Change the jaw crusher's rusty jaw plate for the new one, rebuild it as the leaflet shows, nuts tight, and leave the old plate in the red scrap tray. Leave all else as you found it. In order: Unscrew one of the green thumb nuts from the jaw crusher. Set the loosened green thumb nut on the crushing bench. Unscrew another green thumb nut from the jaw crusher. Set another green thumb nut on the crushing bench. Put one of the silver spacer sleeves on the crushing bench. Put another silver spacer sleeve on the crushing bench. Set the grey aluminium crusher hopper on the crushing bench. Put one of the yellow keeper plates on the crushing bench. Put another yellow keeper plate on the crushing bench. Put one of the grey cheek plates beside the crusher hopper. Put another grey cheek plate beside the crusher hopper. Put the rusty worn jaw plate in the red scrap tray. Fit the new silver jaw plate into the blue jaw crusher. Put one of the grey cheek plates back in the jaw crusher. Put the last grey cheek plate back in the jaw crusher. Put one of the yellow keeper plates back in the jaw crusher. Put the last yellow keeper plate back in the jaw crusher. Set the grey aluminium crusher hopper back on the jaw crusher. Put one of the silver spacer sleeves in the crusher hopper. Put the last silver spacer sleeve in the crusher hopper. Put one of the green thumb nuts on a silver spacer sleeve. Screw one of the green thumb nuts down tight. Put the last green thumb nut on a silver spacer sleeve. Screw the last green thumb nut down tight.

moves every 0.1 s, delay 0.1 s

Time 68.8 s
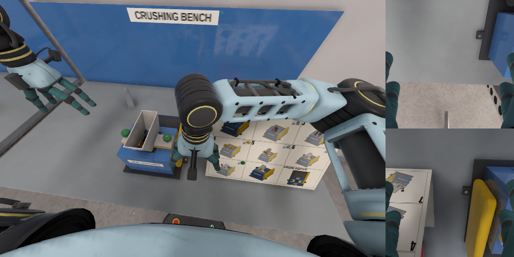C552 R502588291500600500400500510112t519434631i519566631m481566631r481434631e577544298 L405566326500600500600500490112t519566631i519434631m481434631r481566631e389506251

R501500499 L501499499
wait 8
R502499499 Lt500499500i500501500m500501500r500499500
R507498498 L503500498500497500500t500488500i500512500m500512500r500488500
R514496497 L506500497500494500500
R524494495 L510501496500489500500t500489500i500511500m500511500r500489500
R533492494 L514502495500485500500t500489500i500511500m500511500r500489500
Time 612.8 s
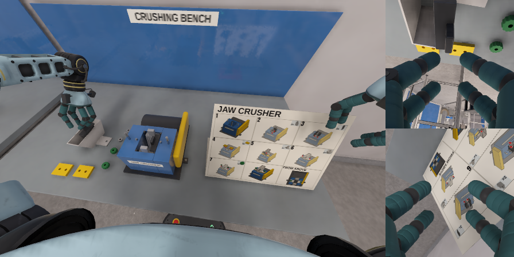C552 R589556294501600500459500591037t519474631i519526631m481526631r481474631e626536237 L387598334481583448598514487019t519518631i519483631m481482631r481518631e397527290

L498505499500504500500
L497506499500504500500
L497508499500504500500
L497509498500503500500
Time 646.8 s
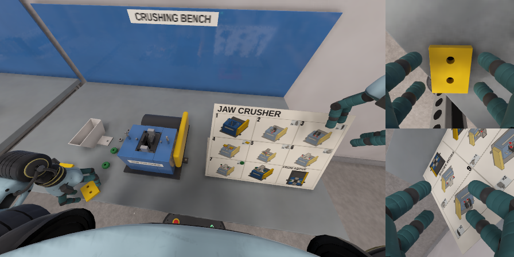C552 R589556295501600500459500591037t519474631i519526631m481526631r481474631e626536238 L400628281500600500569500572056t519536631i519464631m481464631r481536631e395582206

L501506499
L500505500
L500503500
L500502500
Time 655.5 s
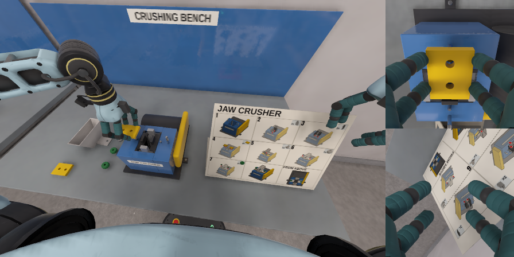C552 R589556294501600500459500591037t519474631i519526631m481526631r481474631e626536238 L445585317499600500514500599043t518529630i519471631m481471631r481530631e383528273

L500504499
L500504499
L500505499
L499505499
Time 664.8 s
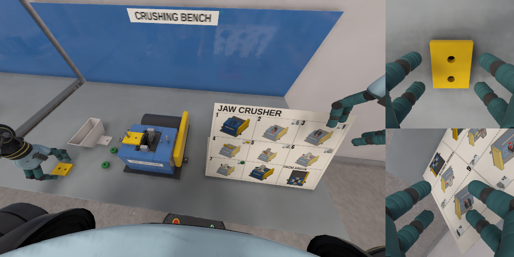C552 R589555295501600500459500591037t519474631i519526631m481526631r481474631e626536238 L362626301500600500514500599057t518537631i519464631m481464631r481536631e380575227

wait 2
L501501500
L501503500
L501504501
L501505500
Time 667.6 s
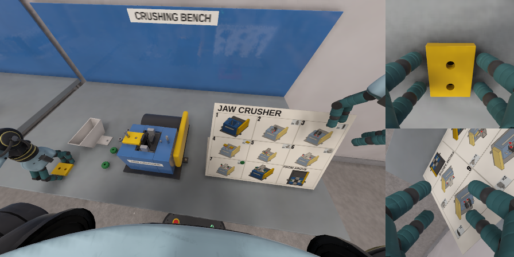C552 R589555295501600500459500591037t519474631i519526631m481526631r481474631e626536238 L363631301500600500514500599047t518531631i519468631m481469631r481532631e380576227

Lt500488497i500521495m500520495r500479495
Lt500486497i500522494m500522494r500477494
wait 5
L500500500
L500498500
L501495499
L501492499
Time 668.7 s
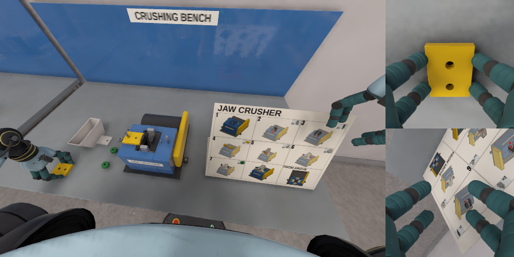C552 R589555295501600500459501591037t519474631i519526631m481526631r481474631e626535238 L363630301500600500514500599043t518529630i519471631m481471631r481530631e381576227

L502489499
L501489499
L501489499
L500490499
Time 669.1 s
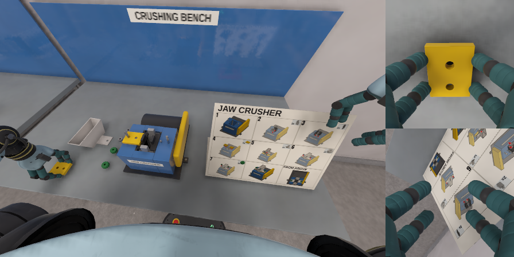C552 R589555295501600500459501591037t519474631i519526631m481526631r481474631e626535238 L363627301500600500514500599043t518529630i519471631m481471631r481530631e380575227

L500491499
L500493499
hold
L501497500
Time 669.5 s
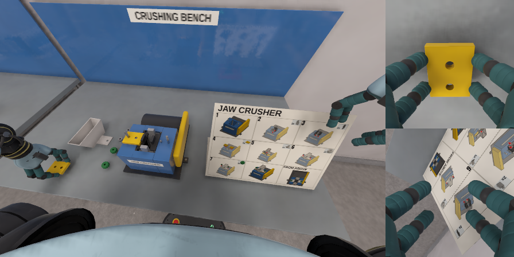C552 R589555295501600500459501591037t519474631i519526631m481526631r481474631e626535238 L363625301500600500514500599043t518529630i519471631m481471631r481530631e380575227

hold
hold
hold
L503493499
L506486500
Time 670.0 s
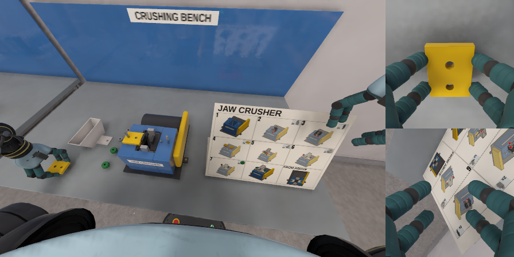C552 R589555295501600500459501591037t519474631i519526631m481526631r481474631e626535238 L363625301500600500514500599043t518529630i519471631m481471631r481530631e380575227

L511477501
L515469501500501500500
L519464503
L521461505
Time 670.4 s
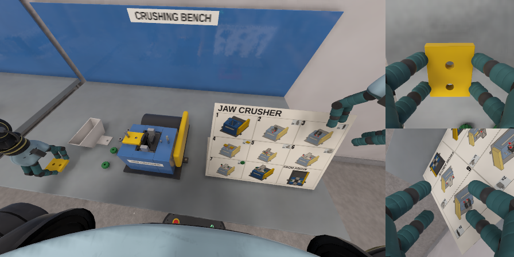C552 R589555295501600500459501591037t519474631i519526631m481526631r481474631e626535238 L367617302500600501514499599043t518529630i519471631m481471631r481530631e380574228

L524461506500501500500
L526462505
L529464505
L532466506
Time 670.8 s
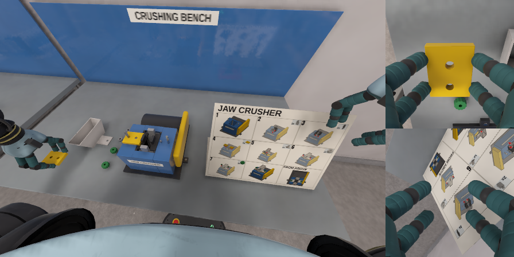C552 R589555295501600500459501591037t519474631i519526631m481526631r481474631e626535238 L375605304500600501515499599043t518529630i519471631m481471631r481530631e378572231

L534469507e493484516
L536471508e491478516
L537472508
L538471508
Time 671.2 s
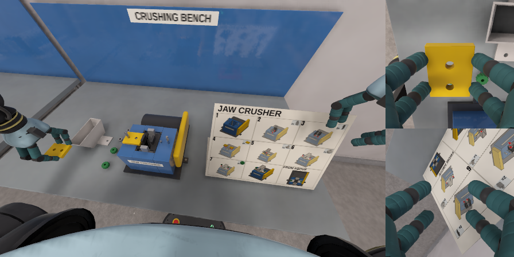C552 R589556295501600500459501591037t519474631i519526631m481526631r481474631e626536238 L386595306499600501515499599043t518529630i519471631m481471631r481530631e376567237

L538470508
L537471508
L538473507
L539476506
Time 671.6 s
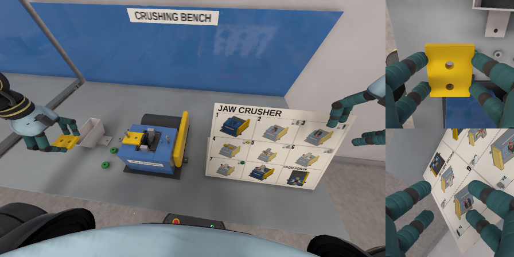C552 R589555295501600500459501591037t519474631i519526631m481526631r481474631e626535238 L398586309499600501515500599043t518529630i519471631m481471631r481530631e374560245

L542480505
L543485505
L546490503
L548494502
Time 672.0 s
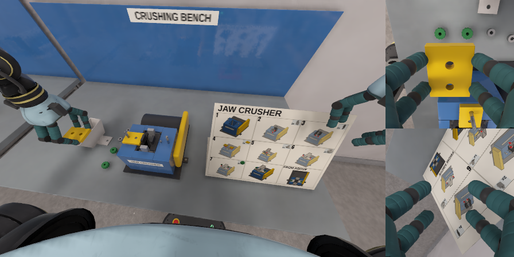C552 R589555294501600500459501591037t519474631i519526631m481526631r481474631e626535238 L412580311499600500515500599043t518529630i519471631m481471631r481530631e374551253

L549496501
L548498500
L546498500500500499500
L545499500
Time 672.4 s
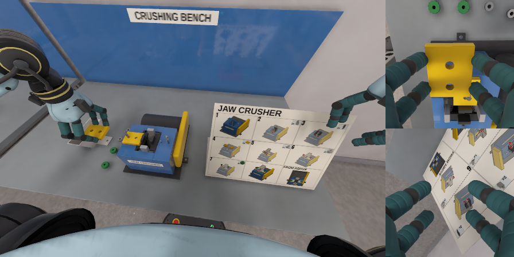C552 R589555294501600500459501591037t519474631i519526631m481526631r481474631e626536238 L428579312499600500515500599043t518529630i519471631m481471631r481530631e376541261

L546499501
L547500501
L546500501e521471531
L545501501
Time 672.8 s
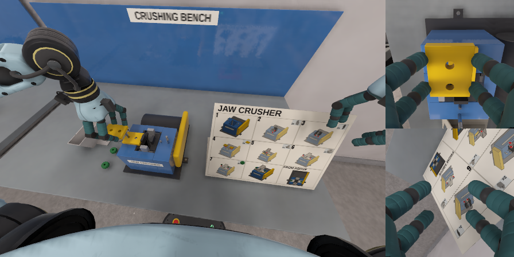C552 R589555294501600500459501591037t519474631i519526631m481526631r481474631e626535238 L443579312499600500515500599043t518529630i519471631m481471631r481529631e382530271

L544501501
L545501501
L545501500
L545502499e532482528
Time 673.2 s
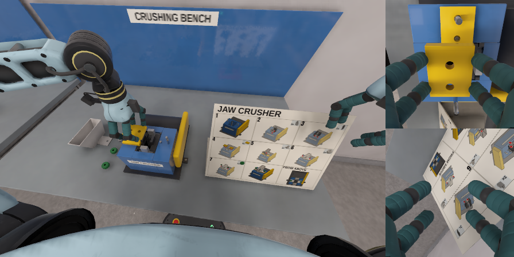C552 R589556294501600500459501591037t519474631i519526631m481526631r481474631e626536237 L458580313499600500515500599043t518529630i519471631m481471631r481529631e391521281

L540505498
L534508496
L526510496
L518509496
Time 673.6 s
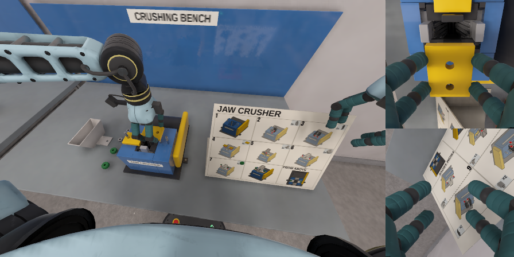C552 R589556294501600500459501591037t519474631i519526631m481526631r481474631e626536237 L471582312499600500515500599043t518529630i519471631m481471631r481529631e400517288

L510505498
hold
hold
L500499499
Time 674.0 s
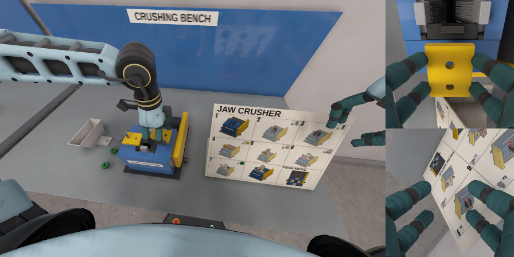C552 R589556294501600500459500591037t519474631i519526631m481526631r481474631e626536237 L475584312500600500515500599043t518529630i519471631m481471631r481529631e402517290

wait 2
L499500500
L499500501
L498501502
L498501502
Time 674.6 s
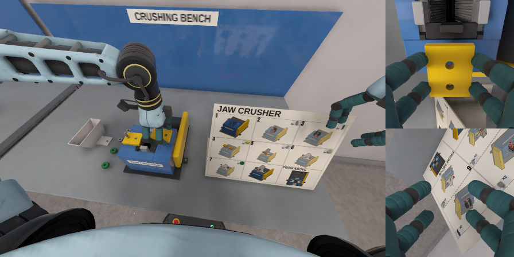C552 R589556294501600500459500591037t519474631i519526631m481526631r481474631e626536237 L475584312500600500515500599043t518529630i519471631m481471631r481529631e402517290

L498501502
L499501501
L499502500
L499503500
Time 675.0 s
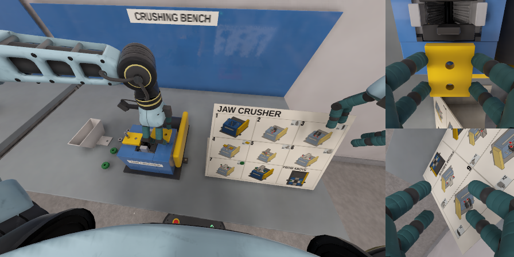C552 R589556294501600500459500591037t519474631i519526631m481526631r481474631e626536237 L474585313500600500515500599043t518529630i519471631m481471631r481529631e402517290

L499504500
L500505500
L500499499
hold
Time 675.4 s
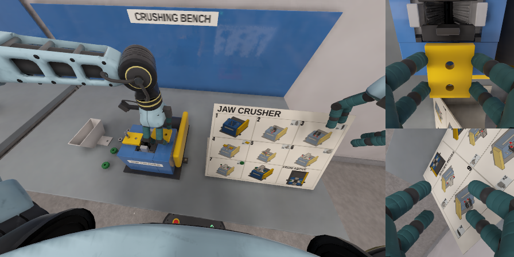C552 R589556294501600500459500591037t519474631i519526631m481526631r481474631e626536238 L474586313500600500515500599043t518529630i519471631m481471630r481529631e403517291

hold
L499499499
L499499499
hold
hold
